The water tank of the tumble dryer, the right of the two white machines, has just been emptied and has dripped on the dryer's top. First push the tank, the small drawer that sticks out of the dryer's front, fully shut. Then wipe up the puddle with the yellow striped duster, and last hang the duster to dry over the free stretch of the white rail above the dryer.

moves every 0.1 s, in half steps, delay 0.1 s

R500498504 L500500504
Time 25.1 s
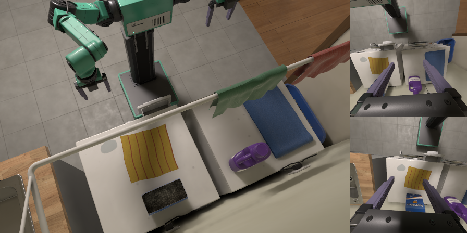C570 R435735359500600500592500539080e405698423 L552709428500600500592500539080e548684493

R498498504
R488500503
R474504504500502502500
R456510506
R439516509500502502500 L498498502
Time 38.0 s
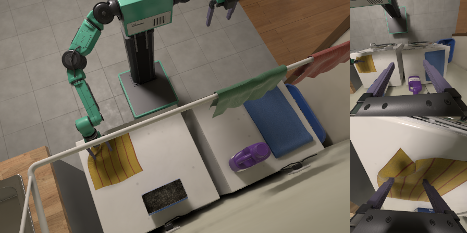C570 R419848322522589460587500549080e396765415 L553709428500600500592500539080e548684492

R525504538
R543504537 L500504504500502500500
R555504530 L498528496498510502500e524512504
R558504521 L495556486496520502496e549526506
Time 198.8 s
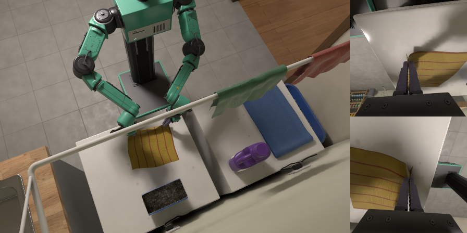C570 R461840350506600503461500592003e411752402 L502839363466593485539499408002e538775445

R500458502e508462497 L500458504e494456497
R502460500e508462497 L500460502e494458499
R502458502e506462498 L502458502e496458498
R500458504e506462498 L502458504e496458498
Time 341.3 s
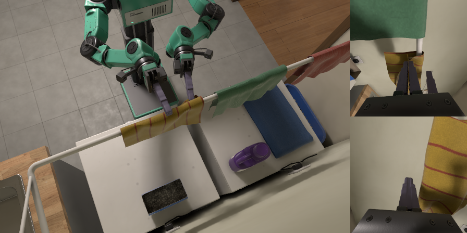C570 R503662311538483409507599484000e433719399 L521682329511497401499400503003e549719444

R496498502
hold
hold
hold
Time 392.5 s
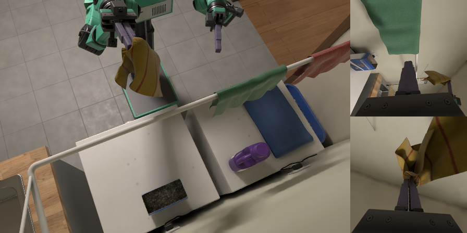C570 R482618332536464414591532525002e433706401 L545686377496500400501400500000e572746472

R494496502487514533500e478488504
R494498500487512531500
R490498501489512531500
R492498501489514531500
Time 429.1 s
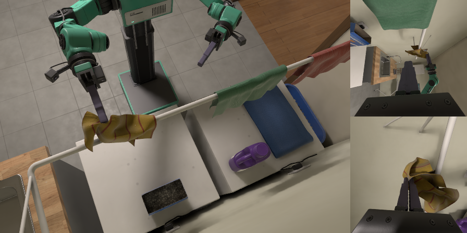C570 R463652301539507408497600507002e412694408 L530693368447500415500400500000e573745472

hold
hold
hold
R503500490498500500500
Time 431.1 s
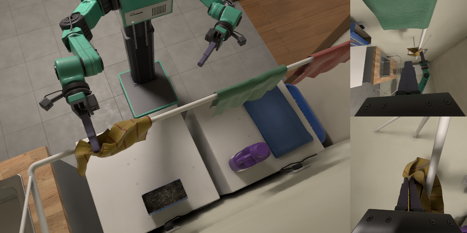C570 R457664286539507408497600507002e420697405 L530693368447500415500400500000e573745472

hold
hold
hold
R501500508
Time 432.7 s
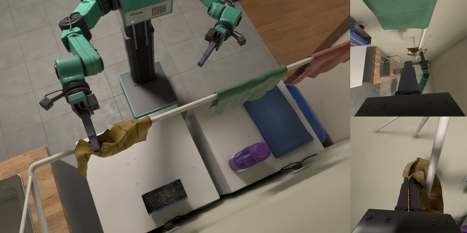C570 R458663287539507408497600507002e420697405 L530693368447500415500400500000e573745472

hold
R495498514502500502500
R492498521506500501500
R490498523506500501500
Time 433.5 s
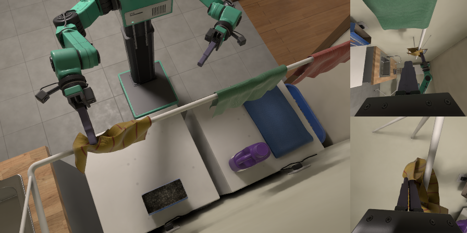C570 R455663292539514409494599513002e414696407 L530693368447500415500400500000e573745472

R494498521
R495498514502500502500
hold
hold
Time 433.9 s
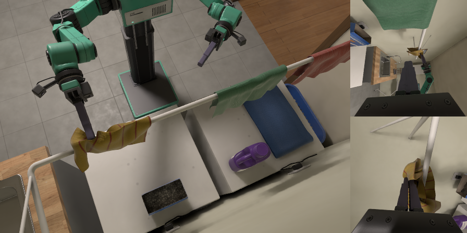C570 R453663294538517409493598516002e412695408 L530693368447500415500400500000e573745472

hold
hold
hold
hold
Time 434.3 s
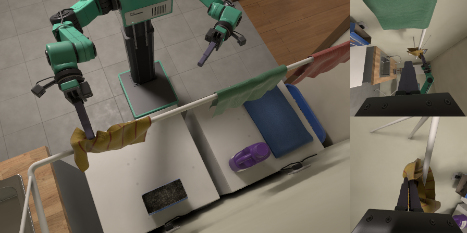C570 R453663294538518409493598516002e413695408 L530693368447500415500400500000e573745472

hold
hold
R511482507496504498500
R523466508492508497500
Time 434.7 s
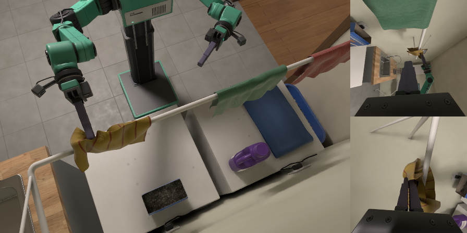C570 R453663294538517409493599516002e413695408 L530693368447500415500400500000e573745472

R527460510488510495500
R527460510488510495500
R525462512488510497500
R523462512488510497500
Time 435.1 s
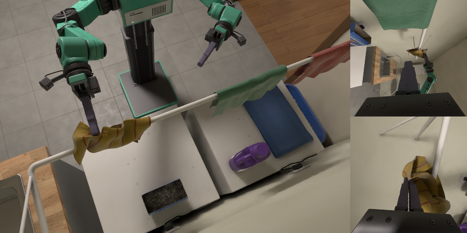C570 R459654295532509406497600508002e416694407 L530693368447500415500400500000e573745472

R523462512488512497500
R521464514488512497500
R522466518488514497500
R520468520490514497500
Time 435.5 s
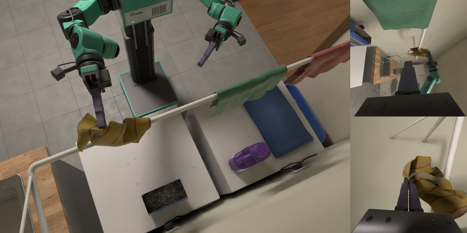C570 R464647298523500403499600499002e421692407 L530693368447500415500400500000e573745472

R518470523490516497500
R516472525490516499500
R510478527492516499500
R504482530494516499500
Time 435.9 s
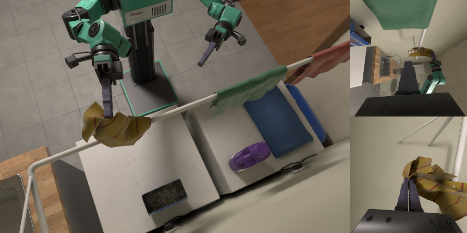C570 R468641302512492401500600492002e425691407 L530693368447500415500400500000e573745472

R496490528496514500500e500492504
R490496529498514500500
R486500529500514500500
R486502525500512500500
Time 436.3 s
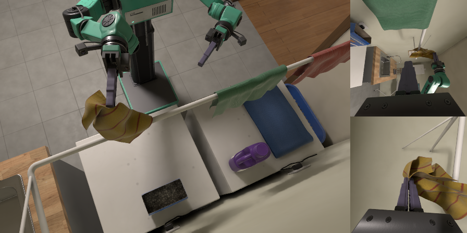C570 R468639308500490401500599490002e424690408 L530693368447500415500400500000e573745472

R491500517
hold
hold
hold
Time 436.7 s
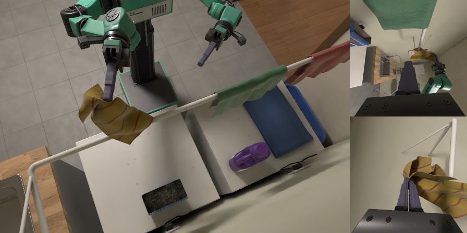C570 R466639310497490401500599490002e423690408 L530693368447500415500400500000e573745472

hold
hold
R498498502
hold
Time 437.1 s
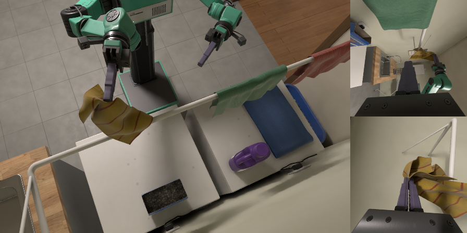C570 R466639310497490401500599490002e423690408 L530693368447500415500400500000e573745472

hold
R498498504
hold
hold
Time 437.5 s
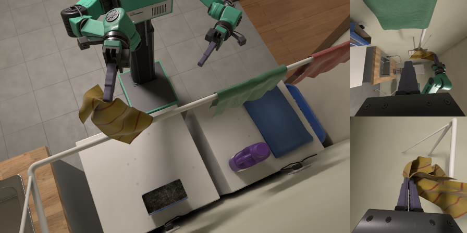C570 R466639310497490401499600490002e423690408 L530693368447500415500400500000e573745472

hold
hold
hold
hold
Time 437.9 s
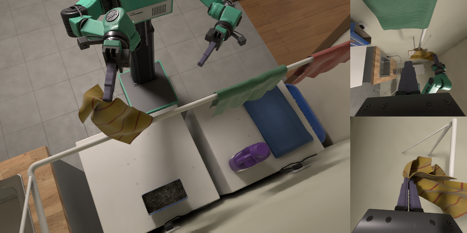C570 R466639310497490401499600490002e423690408 L530693368447500415500400500000e573745472

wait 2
R492508503502500500500
R488518501504500500500
R484524499504500500500
R484524499506500500500
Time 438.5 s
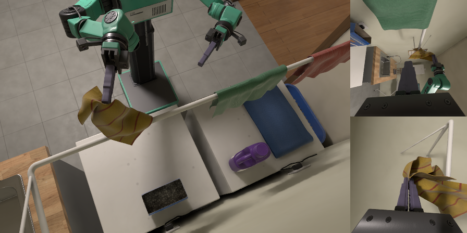C570 R464643309497492400500600492002e420691408 L530693368447500415500400500000e573745472

R484522499506500500500
R486520501506500500500
R486522501506502500500
R488522501506500500500
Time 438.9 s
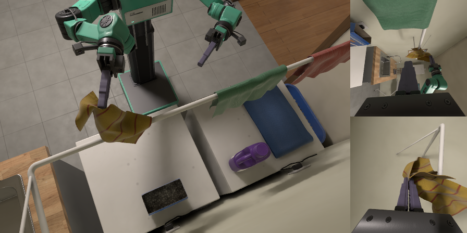C570 R461648309496497400500600497002e417693408 L530693368447500415500400500000e573745472

R486522499504500500500
R486520499504500500500
R490512501
hold
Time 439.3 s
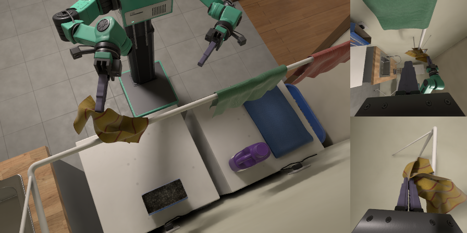C570 R459652308496500400500600500002e414695407 L530693368447500415500400500000e573745472

hold
hold
hold
hold
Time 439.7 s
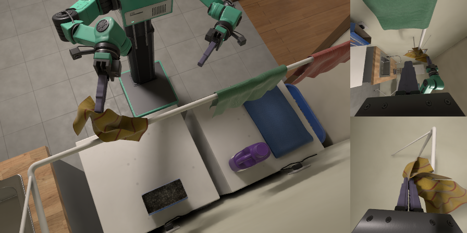C570 R459652308496500400500600500002e414695407 L530693368447500415500400500000e573745472

hold
hold
hold
hold
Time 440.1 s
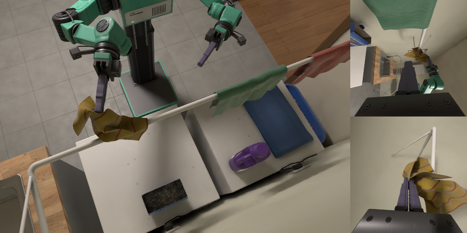C570 R459652308496500400500600500002e414695407 L530693368447500415500400500000e573745472

hold
hold
hold
hold
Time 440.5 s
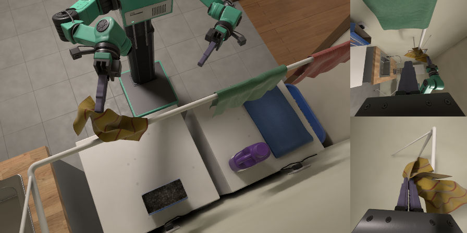C570 R459652308496500400500600500002e414695407 L530693368447500415500400500000e573745472

hold
hold
hold
hold
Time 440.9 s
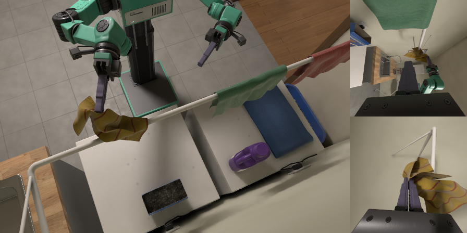C570 R459652308496500400500600500002e414695407 L530693368447500415500400500000e573745472

hold
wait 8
R501500492502492502500
R504502482504484502500
R506504475504480500500
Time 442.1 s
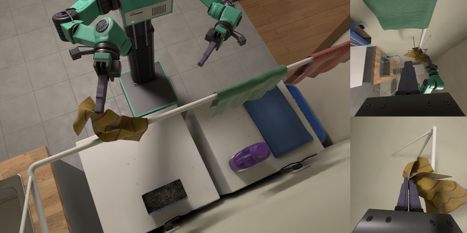C570 R459653306500501400499600501002e414695407 L530693368447500415500400500000e573745472

R504506476502480500500
R504506476502482500500
R504506476502484500500
R504506478504484500500
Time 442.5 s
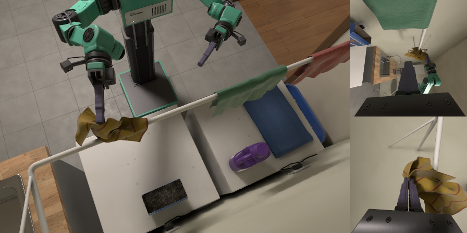C570 R460654300514504401499600504002e415696407 L530693368447500415500400500000e573745472

R504504480504486502500
R502504480502486502500
R502506482502488500500
R500506480502490500500
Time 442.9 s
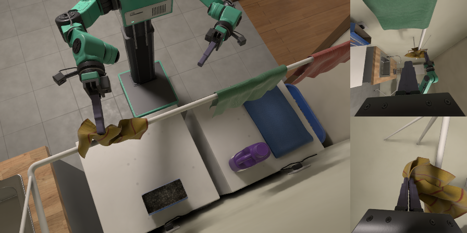C570 R461656294525506403498600506002e418695406 L530693368447500415500400500000e573745472

R500506482502490500500
R499502492500494500500
R500500502
R500498506500500500500
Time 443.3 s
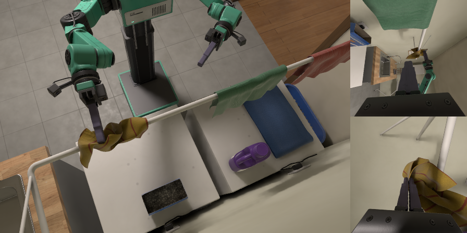C570 R461657290530507405498600507002e422695406 L530693368447500415500400500000e573745472

R499498506
hold
hold
hold
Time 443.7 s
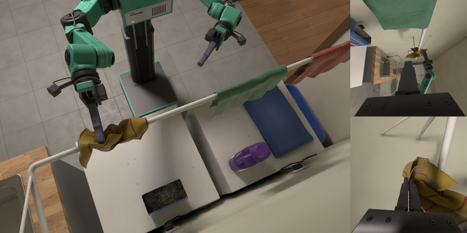C570 R461657290530507405498600507002e422694406 L530693368447500415500400500000e573745472

hold
hold
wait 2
R492506503500498500500
R484512501502494502500
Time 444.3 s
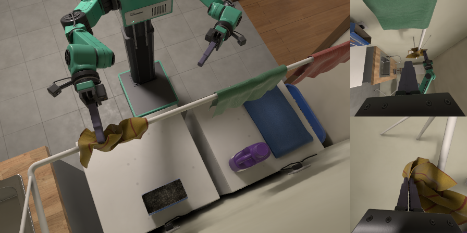C570 R461657290531507405498600507002e421695406 L530693368447500415500400500000e573745472

R480514500502494502500
R478514500502494500500
R480514500502494500500
R482514501502494502500
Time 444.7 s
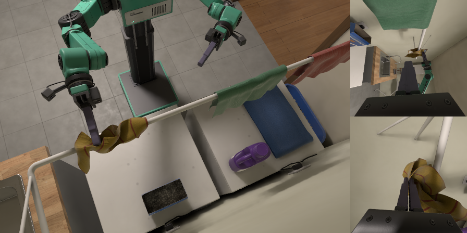C570 R457660289535509407497600508002e419696406 L530693368447500415500400500000e573745472

R484514501502494502500
R484512501502496500500
R488508503502498500500
hold
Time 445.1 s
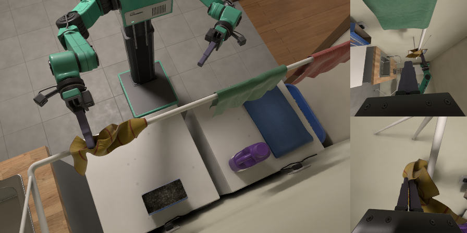C570 R453663288538510408496599510002e417697406 L530693368447500415500400500000e573745472

hold
hold
hold
hold
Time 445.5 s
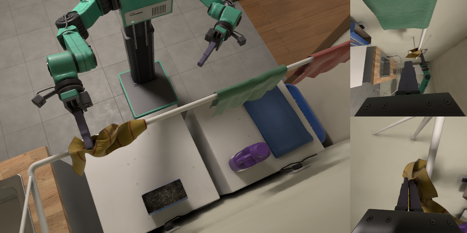C570 R453664288538511408496599510002e417697406 L530693368447500415500400500000e573745472

R500498506e504492504
hold
hold
hold
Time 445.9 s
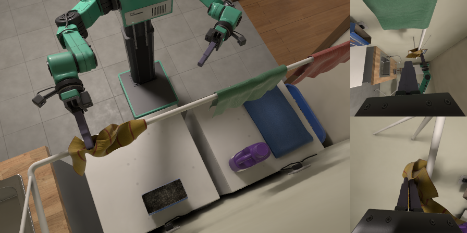C570 R453663288538511408496599510002e417696406 L530693368447500415500400500000e573745472

hold
hold
hold
hold
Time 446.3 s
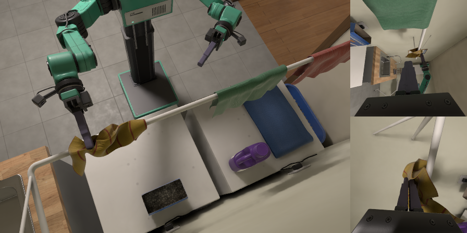C570 R453663288538511408496599510002e417696406 L530693368447500415500400500000e573745472

hold
hold
hold
hold
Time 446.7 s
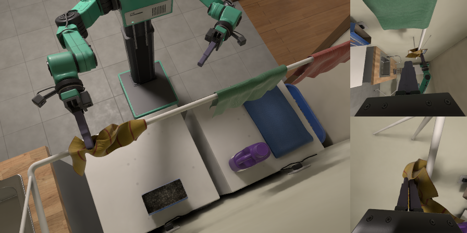C570 R453663288538511408496599510002e417696406 L530693368447500415500400500000e573745472

hold
hold
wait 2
R495500514
R490502523
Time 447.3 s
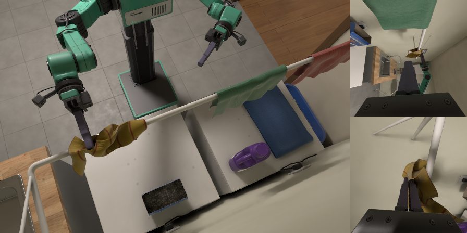C570 R453663288538511408496599510002e415696407 L530693368447500415500400500000e573745472

R484502527
R484504525
R486504525
R488506523
